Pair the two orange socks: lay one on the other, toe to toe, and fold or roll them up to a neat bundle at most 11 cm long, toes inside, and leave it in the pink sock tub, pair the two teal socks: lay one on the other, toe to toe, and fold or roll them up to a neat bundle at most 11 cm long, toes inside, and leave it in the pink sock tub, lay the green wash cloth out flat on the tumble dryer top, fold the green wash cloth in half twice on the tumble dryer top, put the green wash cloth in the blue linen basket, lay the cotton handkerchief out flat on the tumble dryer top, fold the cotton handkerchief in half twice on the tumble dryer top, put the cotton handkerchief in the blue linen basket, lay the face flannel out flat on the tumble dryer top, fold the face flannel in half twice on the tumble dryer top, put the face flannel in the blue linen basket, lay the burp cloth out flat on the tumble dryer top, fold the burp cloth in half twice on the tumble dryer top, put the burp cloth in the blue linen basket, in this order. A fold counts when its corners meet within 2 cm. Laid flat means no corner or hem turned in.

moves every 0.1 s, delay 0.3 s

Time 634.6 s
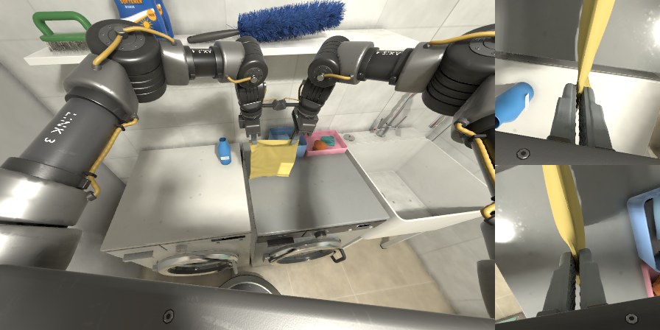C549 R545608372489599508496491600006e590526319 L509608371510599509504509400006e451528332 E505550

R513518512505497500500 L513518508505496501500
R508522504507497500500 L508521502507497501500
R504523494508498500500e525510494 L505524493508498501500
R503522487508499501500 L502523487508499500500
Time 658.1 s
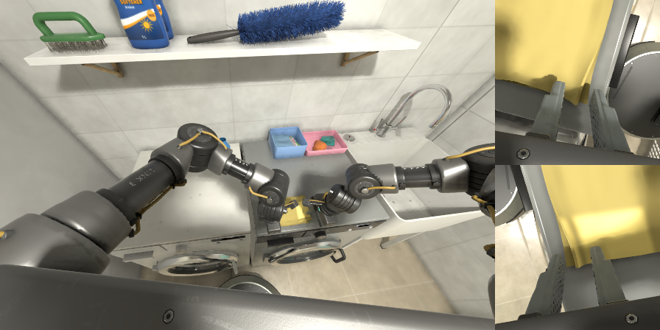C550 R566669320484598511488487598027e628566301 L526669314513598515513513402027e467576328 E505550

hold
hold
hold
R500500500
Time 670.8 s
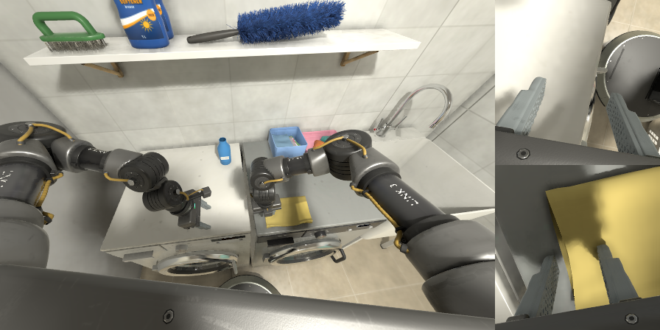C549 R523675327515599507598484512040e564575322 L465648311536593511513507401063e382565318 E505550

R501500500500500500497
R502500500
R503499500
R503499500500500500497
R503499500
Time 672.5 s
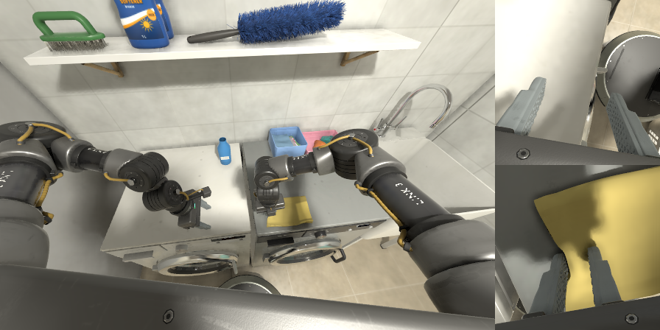C549 R526674327515599507598484512020e567575322 L465648311536593511513507401063e382565318 E505550

R500500500500500500497
hold
R501497500500500501497
R501494500500500502500
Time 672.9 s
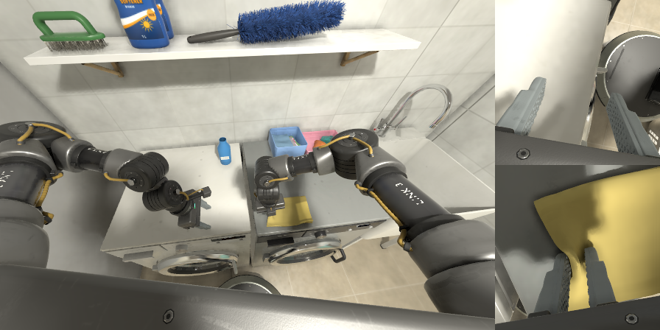C549 R526674327515599507598484512014e568575322 L465648311536593511513507401063e382565318 E505550

R502489500500500504497
R504485500500500505500
R507483501499500507500
R508484501498500509500
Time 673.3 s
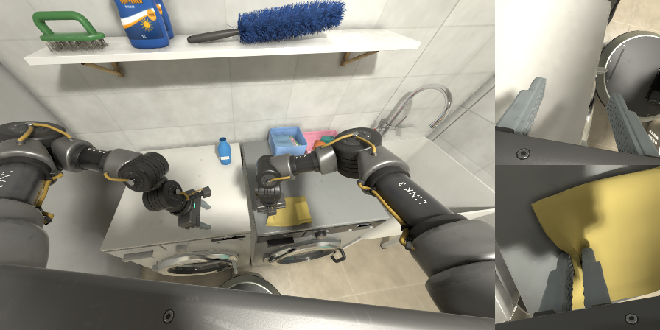C549 R527673327513599507598486512008e569574322 L465648311536593511513507401063e382565318 E505550

R510485501499500510500
R512485502499500510500
R513487502499500509505
R514488501498500509500
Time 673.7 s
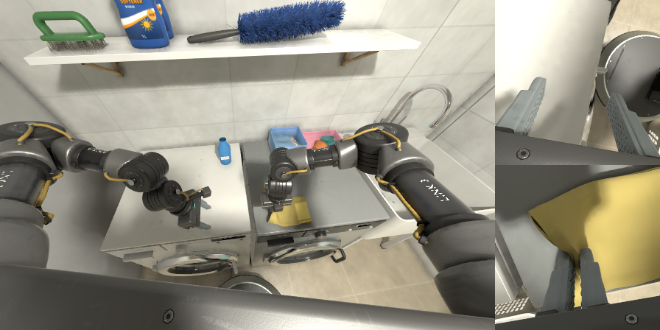C549 R529666328502600506599497513008e580570322 L465648311536593511513507401063e382565318 E505550

R514490501498500509500e536493489
R515490502499500509497
R516491502499500508500
R517493502499500508500
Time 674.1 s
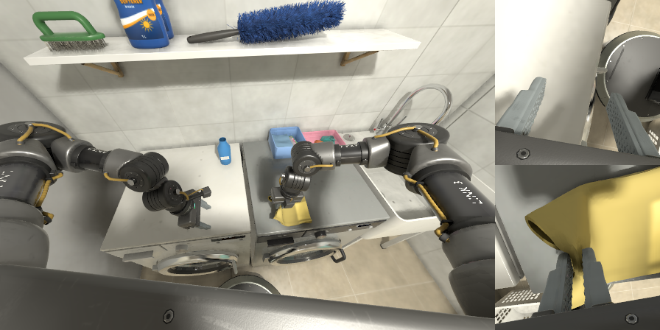C549 R535660329489599504599511512013e596567319 L465648311536593511513507401063e382565318 E505550

R518495502499500508500
R517497501499500509500
R517499502499500509500
R518502502499500509500
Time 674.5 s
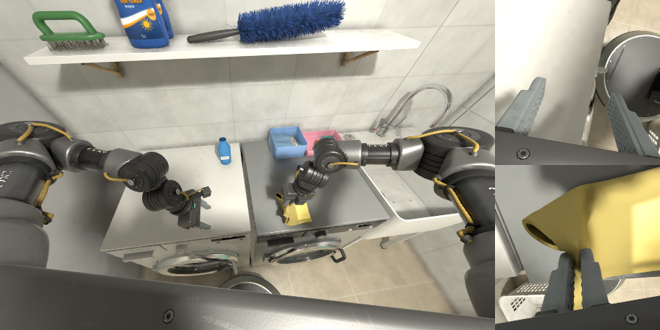C549 R542657330477597503597523512009e610565313 L465647311536593511513507401063e382565318 E505550

R518503502499500509500
R518503502499500509500
R516504502499500510500
R515506502498500510500
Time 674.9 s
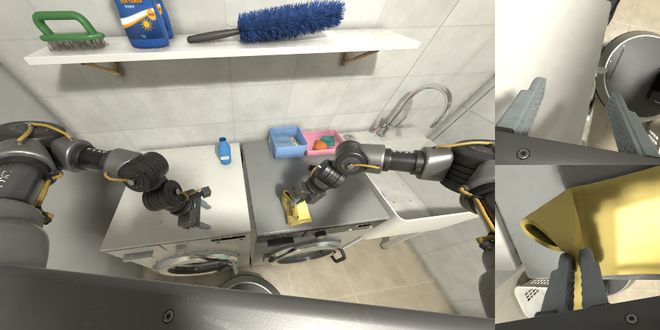C549 R549657330464593501593535512009e623567305 L465647311536593511513507401063e382565318 E505550

R514510502498500510500
R512513501499500510500
R508515500499501508500e506510490
R505515501499501506500
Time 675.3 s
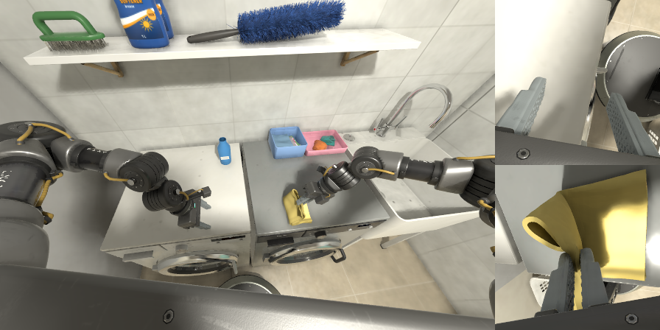C549 R556659331452588499587548511009e631570297 L465647311536593511513507401063e382565318 E505550

R503512500500500504500
R501508500500500503500
R500504500
hold
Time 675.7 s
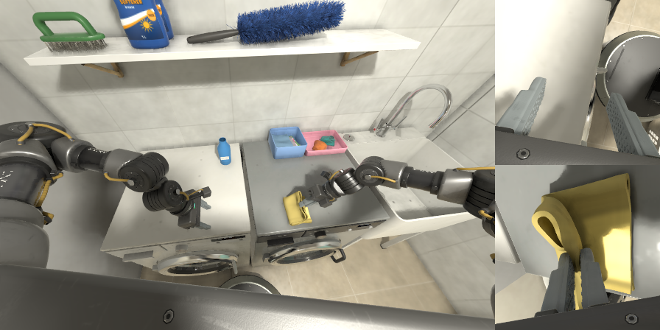C549 R559665332443582498581557510009e634575293 L465648311536593511513507401063e382565318 E505550

hold
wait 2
R502500500500501500500
R504500499500503500500
R505501499500504500500
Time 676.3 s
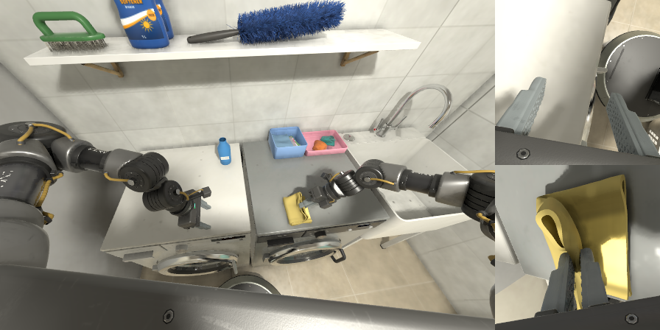C549 R559667332441581498580559510009e634577292 L465648311536593511513507401063e382565318 E505550

R504501499500503500500
R502501499500502500500
hold
hold
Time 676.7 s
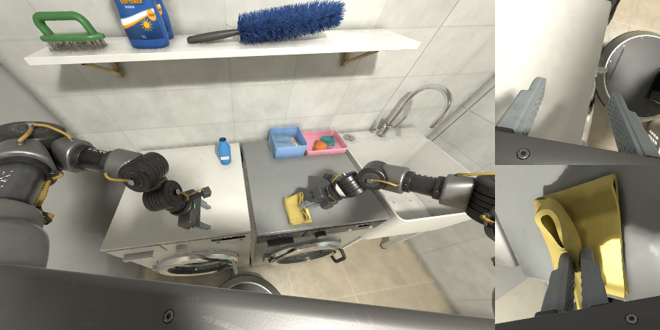C549 R561667332441581500581559507009e635577291 L465648311536593511513507401063e382565318 E505550

hold
hold
R500500500500500500515
hold
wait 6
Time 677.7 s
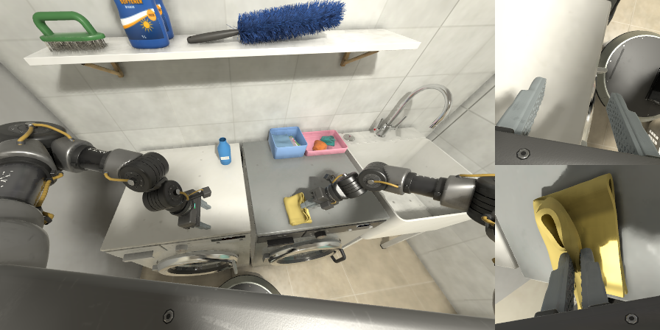C549 R561667331441581501581559506009e636577290 L465648311536593511513507401063e382565318 E505550

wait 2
R501500500500500499505
R503500500500499497500
R505499500501499494514
R507498501501499491500
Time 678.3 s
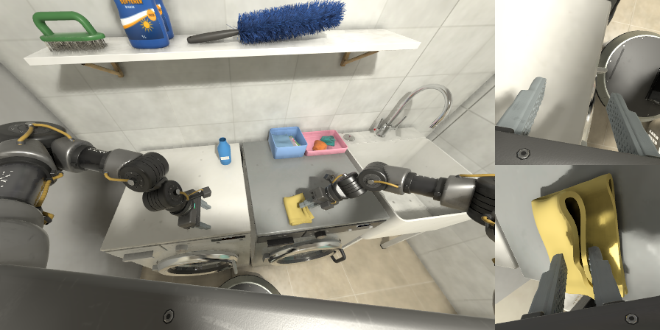C549 R561667331441581501581559506024e636577290 L465648311536593511513507401063e382565318 E505550

R508497501501499489506
R509497501501499489500
R509498501501499489503
R510499501501499489500
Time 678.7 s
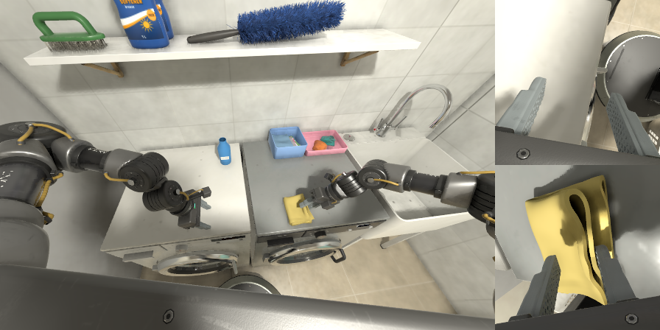C549 R563667332448585501585552507038e635575291 L465648311536593511513507401063e382565318 E505550

R508498501501498489500
R505496500501499489500
R502493500501499490500e490488513
R501489500501499491500
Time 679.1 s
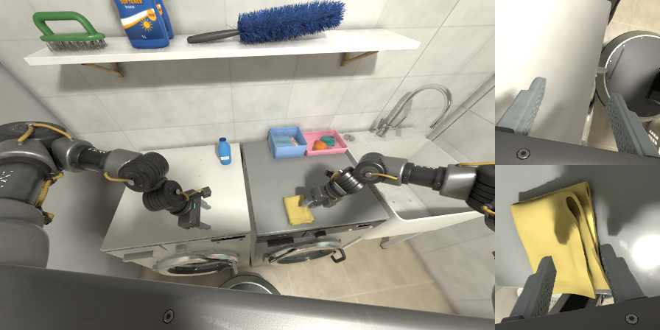C549 R567666332462592502592538509047e634571295 L465648311536593511513507401063e382565318 E505550

R501487500501499491503
R500487499500499492500
R500488499500499494494
R501490499500500496500
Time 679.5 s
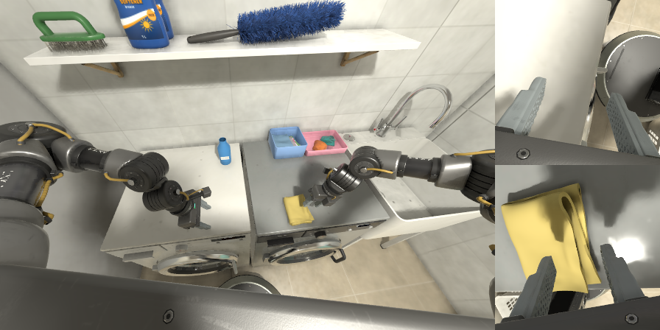C549 R568663332475597503596524511047e630567299 L465648311536593511513507401063e382565318 E505550

R501494499500500497500
hold
hold
R500500500
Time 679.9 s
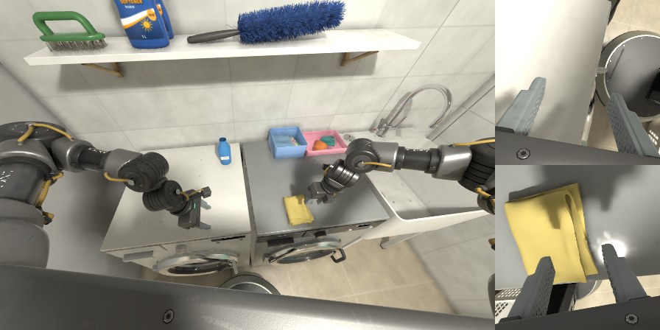C549 R569658332484599503598515512044e627563302 L465648311536593511513507401063e382565318 E505550

hold
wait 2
R499500500501497499500
R498500499501494499504
R496500498501490498500
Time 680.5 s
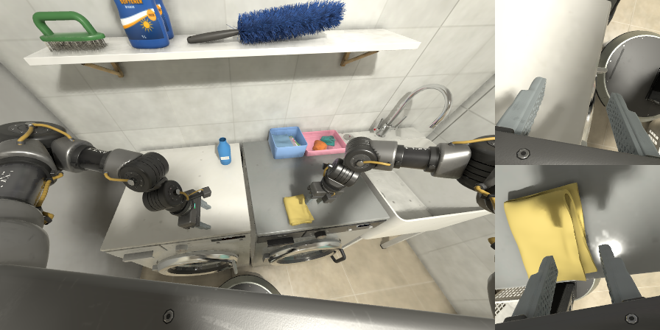C549 R569658332486599503598514512043e627562303 L465648311536593511513507401063e382565318 E505550

R495500497502486497500
R495500497502482496500
R495500496502482495500
R495499496502482495500e487494510
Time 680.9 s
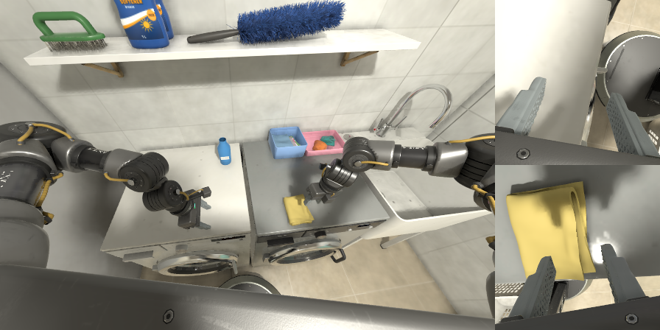C549 R568658331487599503597511523047e625562304 L465648311536593511513507401063e382565318 E505550

R494500496503481495500e487493510
R495500496503481496503
R495500495502482496500
R496499495502482496497
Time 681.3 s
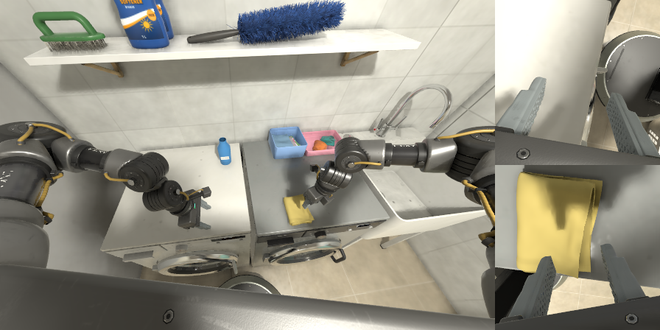C549 R565658330493600504588504548047e621561307 L465648311536593511513507401063e382565318 E505550

R496500496502481495500
R496500496502482495500
R496500495503482496500
R496500494503481498500
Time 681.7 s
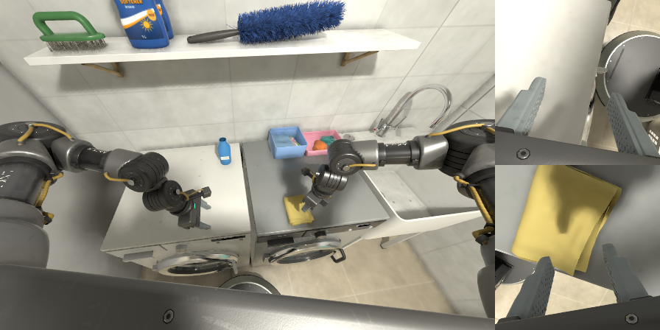C549 R563658328498600507571497570048e617559310 L465648311536593511513507401063e382565318 E505550

R496502494503482500500
R497504492503482502500
R497506491503482503504e508503494
R496508491503481503500e510506493
